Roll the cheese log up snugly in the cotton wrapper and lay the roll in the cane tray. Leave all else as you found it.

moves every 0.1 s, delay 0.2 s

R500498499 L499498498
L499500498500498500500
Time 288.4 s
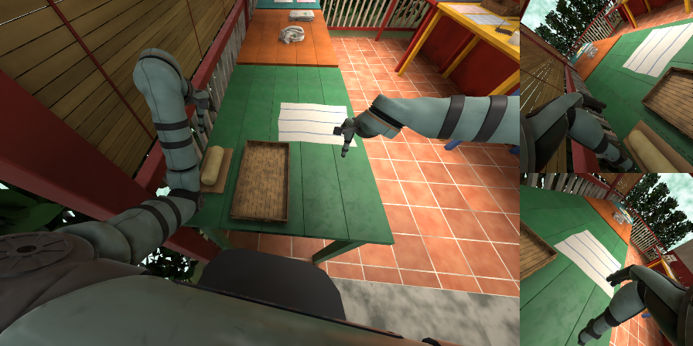C557 R565602345500600500520500598081t513490603i518589604m503589605e613532275 L460588358500600499480499402080t513510603i518411604m503411605e450605297 E511552

L499502499500494500500e488503498
R499499499 L498506498500490500500e481505497
L496509498500486500500e479506495
L496511498500484500500e480505494
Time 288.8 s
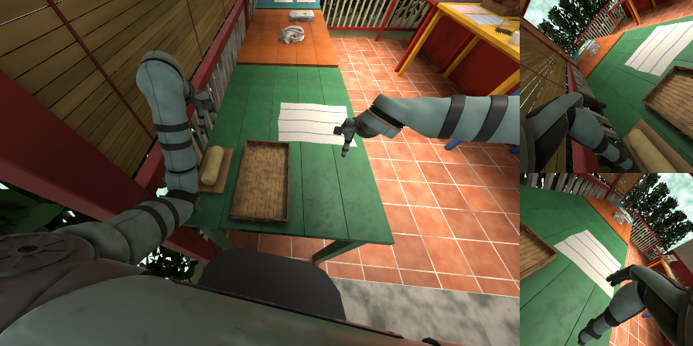C557 R565602345499600500520500598081t513490603i518589604m503589605e613532275 L459589358499600499486499401080t513510603i518411604m503411605e448606297 E511552

L497512498500484500500e486505493
L497513498500484500500e493506493
L497512498501483500500
L497512498501483500500
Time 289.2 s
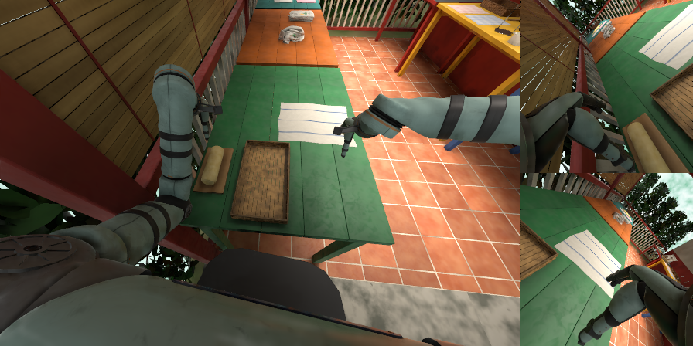C557 R565602345500600500520500598081t513490603i518589604m503589605e613532275 L458595358499600499510499400080t513510603i518411604m503411605e441608294 E511552

L497512498500484500500
L496512498500484500500
L496511498500483500500
L497512498500483500500
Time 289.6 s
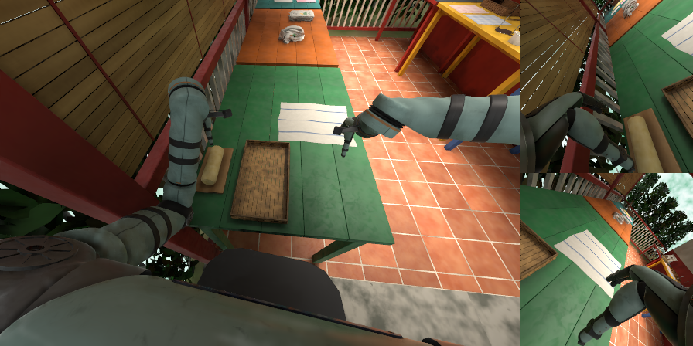C557 R565602345499600500520500598081t513490603i518589604m503589605e613532275 L457601357500600500535500406080t513510603i518411604m503411605e442611291 E511552

L497512498500484500500
L497512498500484500500
L497512498500484500500
L497512499500484500500
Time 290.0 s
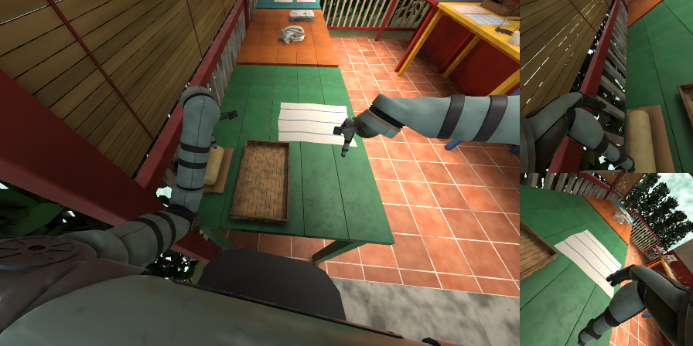C557 R565602345499600500520500598081t513490603i518589604m503589605e613532275 L455607357500600499557499418080t513510603i518411604m503411605e445612288 E511552

L497512499501483500500
L497512498501483501500
L497512498500484501500
L496512498500484500500
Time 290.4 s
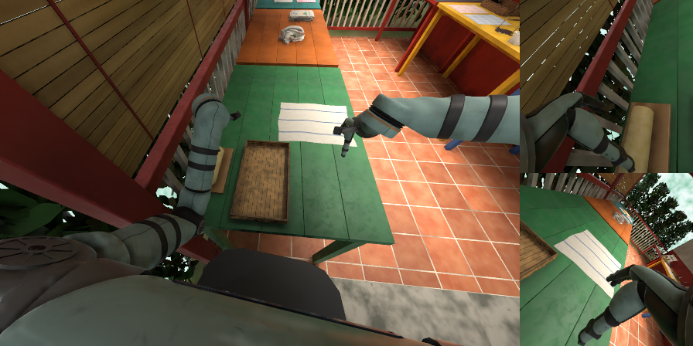C557 R565602345499600500520500598081t513490603i518589604m503589605e613532275 L454613357500600500576500435080t513510603i518411604m503411605e450613286 E511552

L496512499500483500500
L496512499500483500500e507497501
L496512498500484500500e503497502
L497513498500484500500e504498503
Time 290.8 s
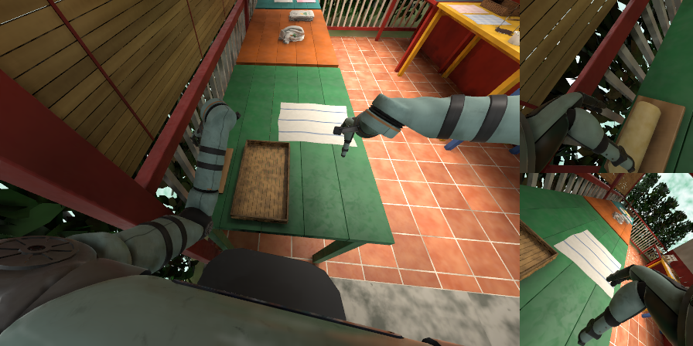C557 R565602345499600500520500598081t513490603i518589604m503589605e613532275 L453619357500600500590500457080t513510603i518411604m503411605e455613285 E511552

L497513498500484500500e506497504
L497510499500486500500e505497504
L497507499500489500500e503497503
L498504498500493500500
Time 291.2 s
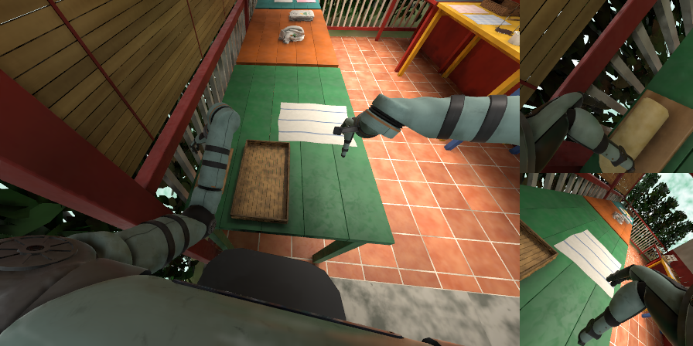C557 R565602345499600500520500598081t513490603i518589604m503589605e613532275 L452625356500600499598500480080t513510603i518411604m503411605e458612285 E511552

hold
hold
hold
hold
hold
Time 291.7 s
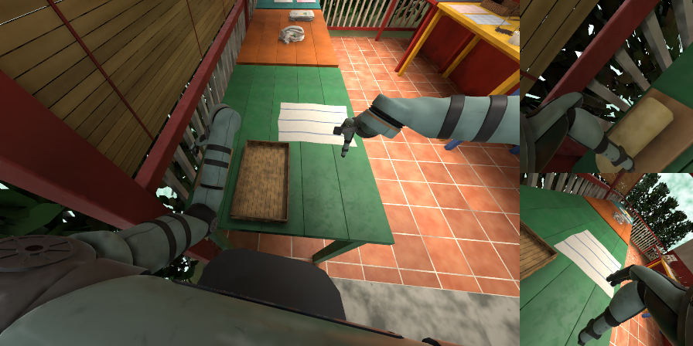C557 R565602345499600500520500598081t513490603i518589604m503589605e613532275 L451627356500600499599500488080t513510603i518411604m503411605e459612286 E511552

L499497499
hold
L499498499
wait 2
L499505499
L499511499
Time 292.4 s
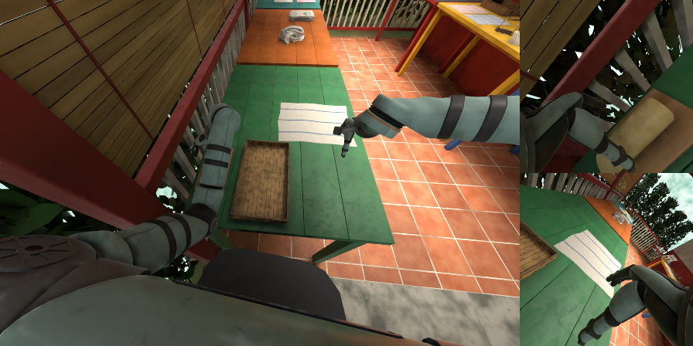C557 R565602345499600500520500598081t513490603i518589604m503589605e613532275 L451626356500600499599500488080t513510603i518411604m503411605e459612286 E511552

L499518499
L499523498
L499525498
L499525499
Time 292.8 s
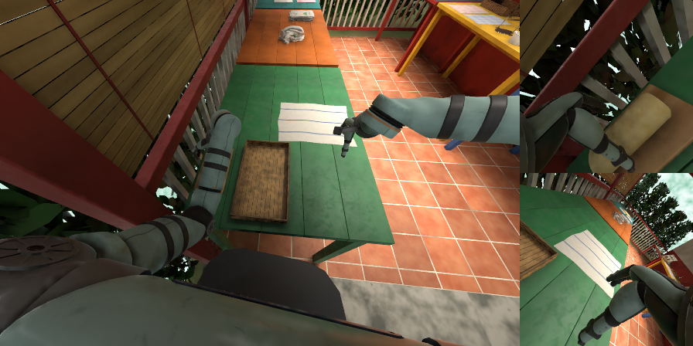C557 R565602345499600500520500598081t513490603i518589604m503589605e613532275 L451633356500600499599500488080t513510603i518411604m503411605e457613285 E511552

L499519500
L499513499
L499507498
L499501499
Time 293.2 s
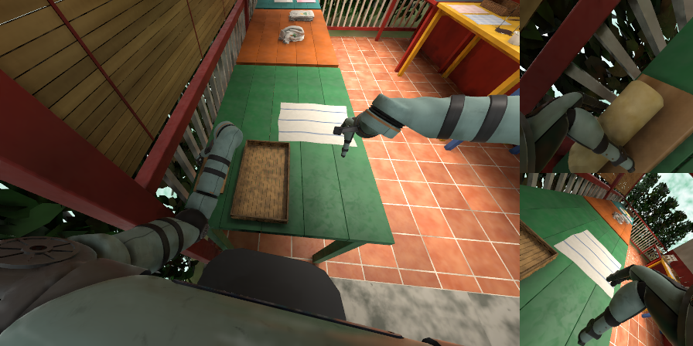C557 R565602345499600500520500598081t513490603i518589604m503589605e613532275 L451643356500600499599500488080t513510603i518411604m503411605e452614283 E511552

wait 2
Lt500498501i500502501m500503500
Lt500495501i500505501m500505500
Lt500496501m500505500
Lt500494500i500505500m500505500
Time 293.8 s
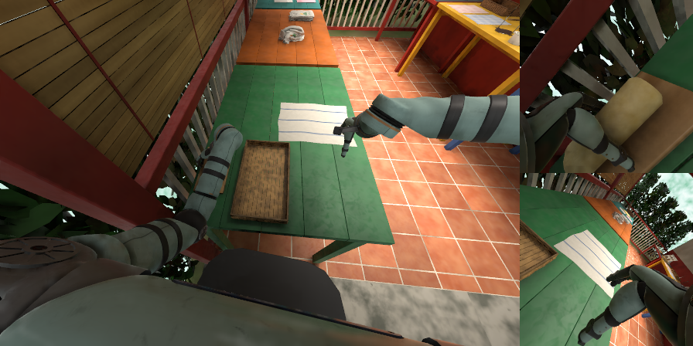C557 R565602345499600500520500598081t513490603i518589604m503589605e613532275 L451645356500600499599500488080t513509604i518412605m503412605e451615283 E511552

Lt500494500i500505500m500505500
Li500505500m500505500
Lt500495500i500505500m500505500
Lt500494500i500505500m500505500
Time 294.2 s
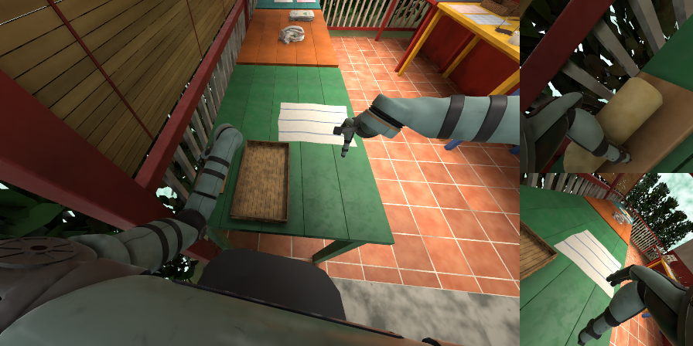C557 R565602345499600500520500598081t513490603i518589604m503589605e613532275 L451644356500600499599500488070t513502604i518420605m504419605e451615283 E511552

Lt500494500i500505500m500505500
Lt500494500i500505500m500505500
Lt500499500i500505500m500505500
Li500505500m500505500
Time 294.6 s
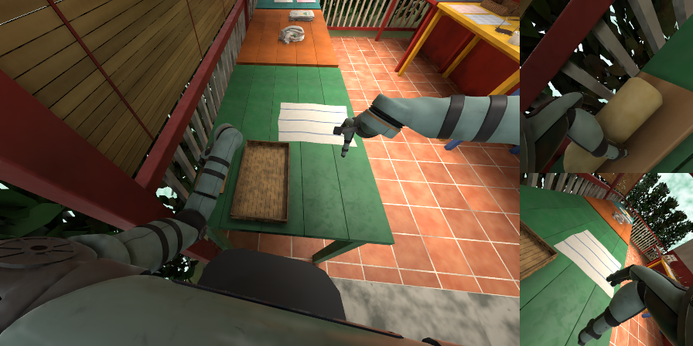C557 R565602345499600500520500598081t513490603i518589604m503589605e613532275 L451644356500600499599500488058t513496604i518426605m504425605e451615283 E511552

Lt500501500i500501500m500505500
Lt500499500m499500500
Lt500491500i500504500m500501500
Lt500485500i500508500m500503500
Lt501481499i500511499m500505499
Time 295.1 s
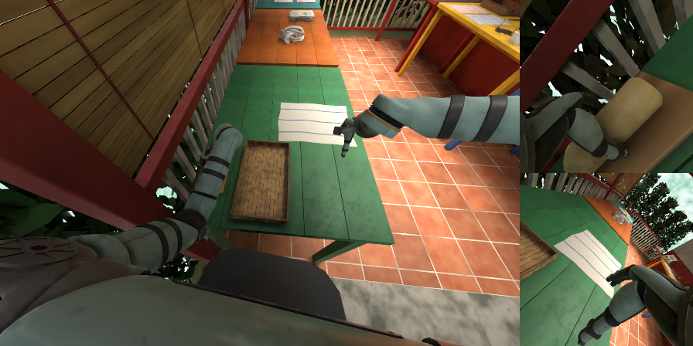C557 R565602345499600500520500598081t513490603i518589604m503589605e613532275 L451645356500600499599500488055t513497604i518429605m503429605e451615283 E511552

Lm500506499
Li500512499m500507499
hold
Lt500482498
L500497499
L500491499
L501483499
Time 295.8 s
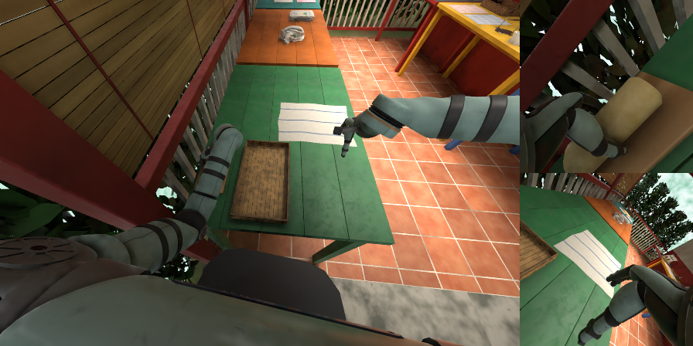C557 R565602345499600500520500598081t513490603i518589604m503589605e613532275 L451645356500600499599500488051t513494605i518430605m503429605e451615283 E511552

L503474499501501500500
L505467498500503500500e509496504
L506465496500506500500e505496505
L508467496500508500500e504496504
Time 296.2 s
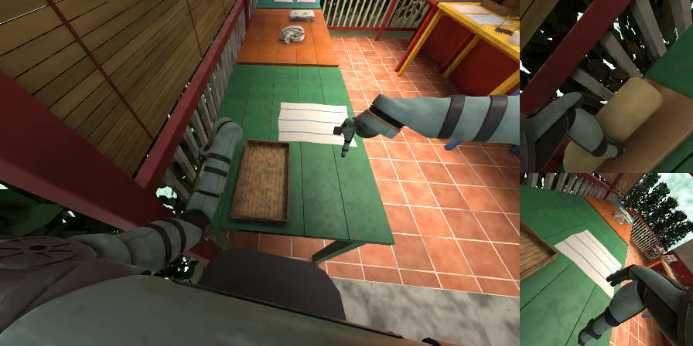C557 R565602345500600500520500598081t513490603i518589604m503589605e613532275 L452637356500600500599500487051t513493604i518430605m503429605e454614283 E511552

L510471496500510501500
L511476495500512501500
L511482494500513500500
L511486494499514500500t502483499i499512499
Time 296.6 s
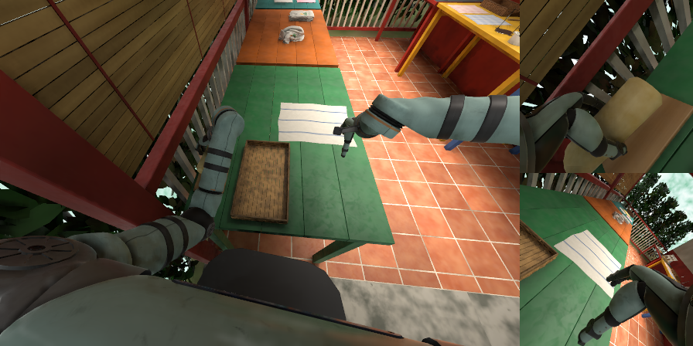C557 R565602345499600500520500598081t513490603i518589604m503589605e613532275 L456624354500600500596500474051t512493604i518430605m503429605e457613284 E511552

L512487495499515500500
L512486495500516500500
L512486494500516499500
L512486493500515499500
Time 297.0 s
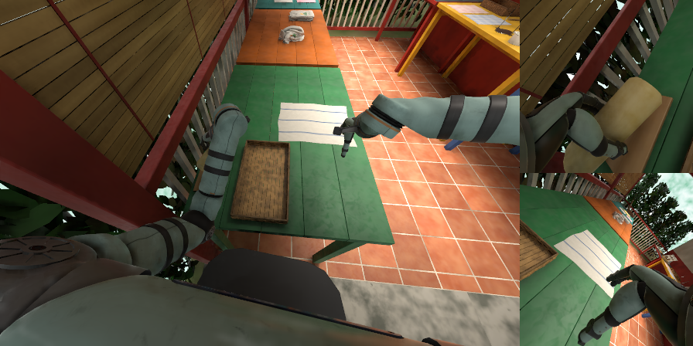C557 R565602345499600500520500598081t513490603i518589604m503589605e613532275 L461619352500600500588500453051t513494605i518430605m503429605e457614283 E511552

L511486494500515500500
L511486494500515500500e501500499
L511489495500515500500e499501499
L511492495500515500500
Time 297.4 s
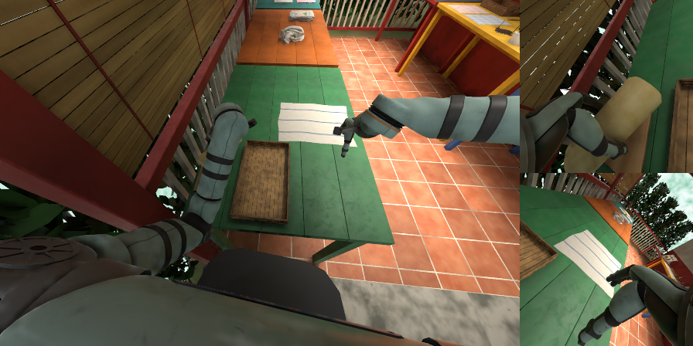C557 R565602345499600500520500598081t513490603i518589604m503589605e613532275 L466613350500600500575500433051t514494605i517430605m503429605e455615282 E511552

L510494495500515500500
L510496496500515499500
L510496496500515499500t500482498m501506499
L509496495500515500500
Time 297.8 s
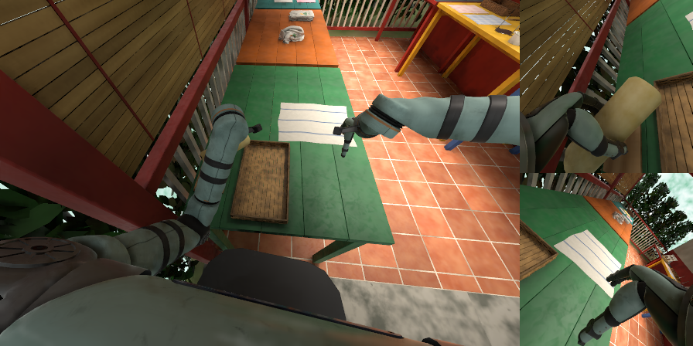C557 R565602345499600500520500598081t513490603i518589604m503589605e613532275 L471611348499600500557500418051t514494605i517430605m503429605e454615281 E511552

L509496495500515500500e484499505
L510496496499515500500e480497509
L510496496499515499500e481496509
L509496496500515499500e483497507
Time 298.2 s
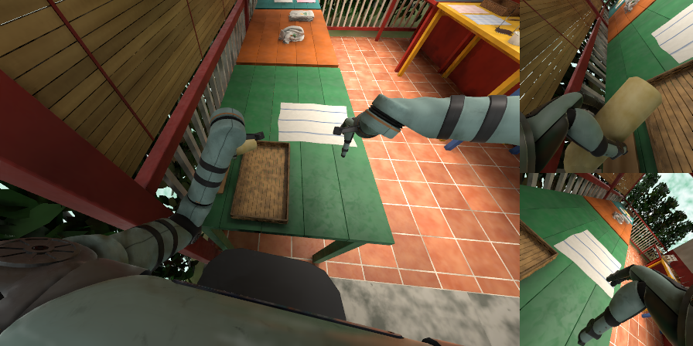C557 R565602345499600500520500598081t513490603i518589604m503589605e613532275 L476611347499600500537501407051t513493605i518430605m504429605e448616282 E511552

L509496495500516500500
L510496495500516500500
L510495496500515499500
L510495496500515499500
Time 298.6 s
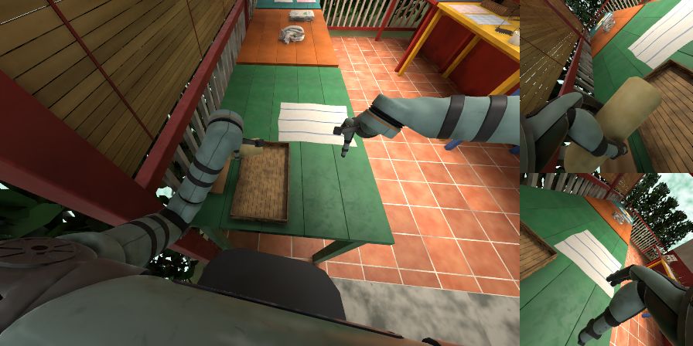C557 R565602345499600500520500598081t513490603i518589604m503589605e613532275 L480610345499600500514500401051t513493605i518430605m504429605e440614285 E511552

L510495496500515499500
L509496496500514500500
L499498499500500499500
hold
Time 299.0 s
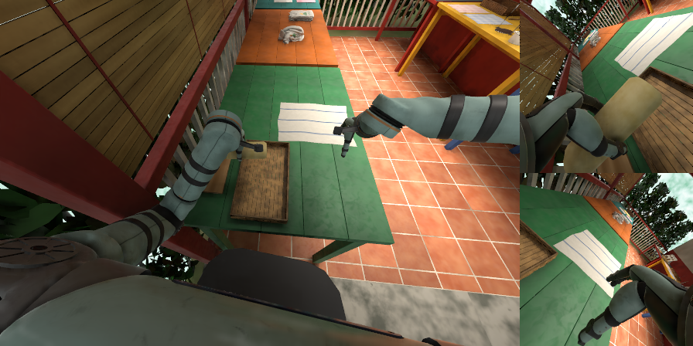C557 R565602345499600500520500598081t513490603i518589604m503589605e612532275 L483609344499600500498500400051t513493605i518430605m504429605e435613288 E511552

hold
L498497499500500500500
hold
E496500
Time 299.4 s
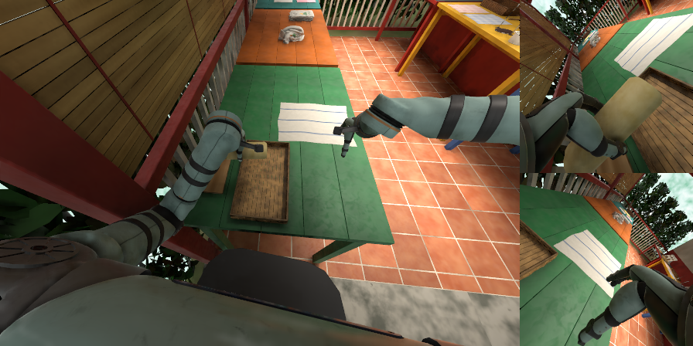C557 R565602345499600500520500598081t513490603i518589604m503589605e613532275 L484610344500600500498500400051t513493605i518430605m504429605e435613287 E511552

E480501
E453501
E422502
E392503
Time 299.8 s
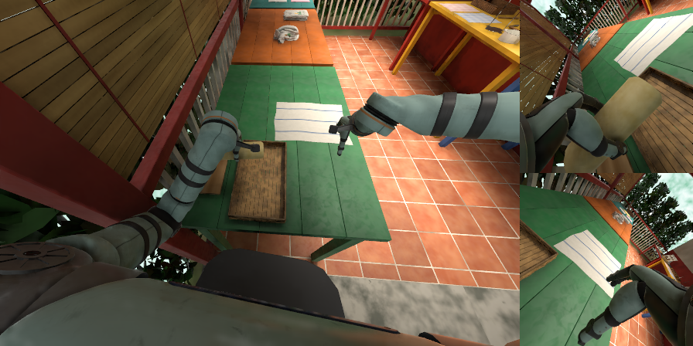C557 R559602348499600500516500599081t513490603i518589604m503589605e611532280 L479610343500600500502500400051t513493605i518430605m504429605e433613284 E509552

E368504
E351505
E343505
E344505
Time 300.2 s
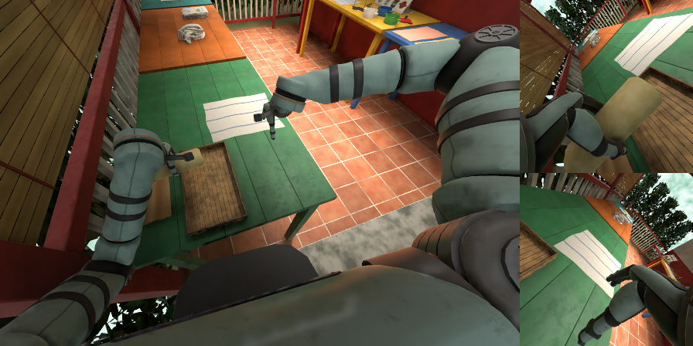C558 R500602362500600499469500595081t513490603i518589604m503589605e576532325 L430609321500600500547500412051t513493605i518430605m504429605e416612248 E481553

E353505
E372504
E397503
E429502
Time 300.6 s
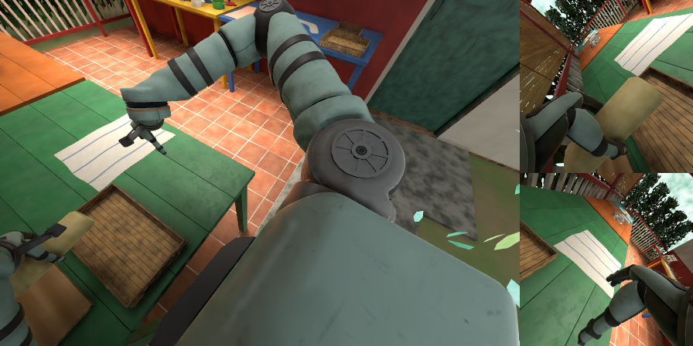C557 R419602334500600499417500555081t513490603i518589604m503589605e501532353 L389609259500600500592500460051t513493605i518430605m504429605e424613193 E443554

hold
hold
hold
hold
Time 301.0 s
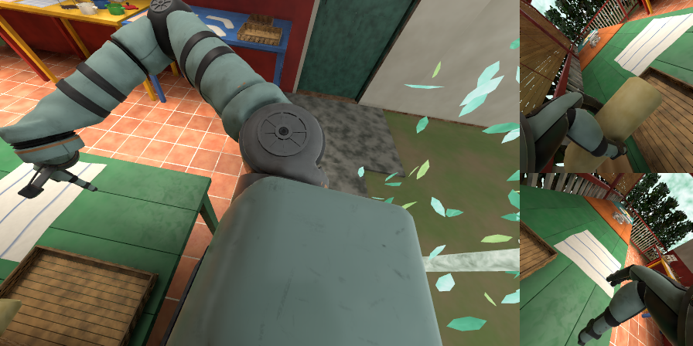C556 R391602305500600499404500528081t513490603i518589604m503589605e465532348 L386610224500600500599500490051t513493605i518430605m504429605e439613172 E426555

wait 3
B500499500
B499493500
B498483500
B497473500
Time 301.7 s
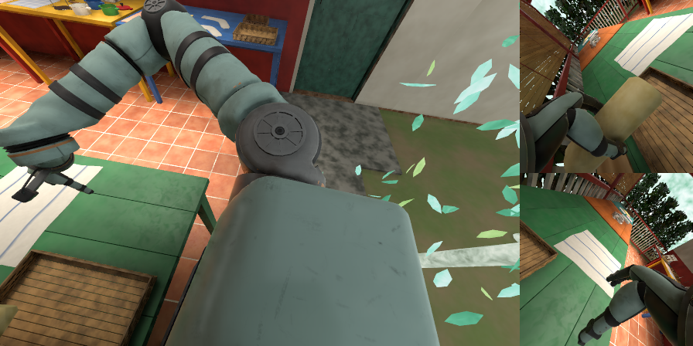C556 R391602304500600499404500527081t513490603i518589604m503589605e464532348 L387610223500600500600500491051t513493605i518430605m504429605e440613172 E425555

B495464500
B494456500
B494449500
B493443500
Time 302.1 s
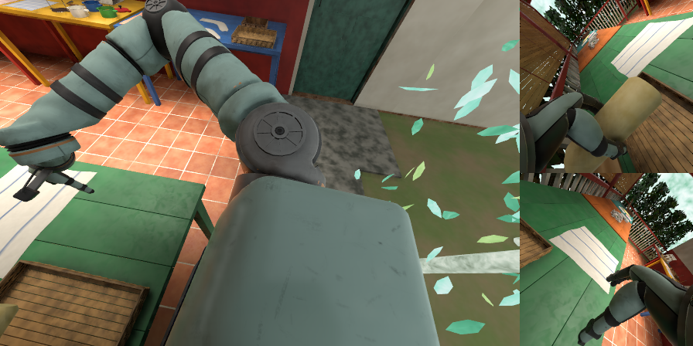C556 R391602305500600500404500527081t513490603i518589604m503589605e465533350 L387610224500600500600500491051t513493605i518430605m504429605e441613174 E425555

B492439500
B492435500
B491433499
B491433499
